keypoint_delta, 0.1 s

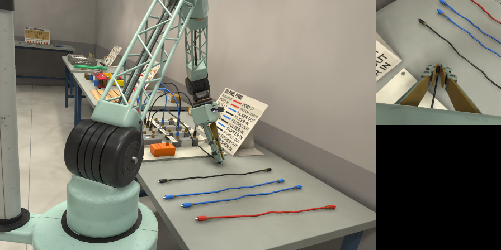R 204 497 1232, 41 88 -24, -50 0 -87, 13. Base. Camera 534, 4 29 96, 99 -13 0

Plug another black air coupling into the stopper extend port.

R494471503494501489507501513 B500500500
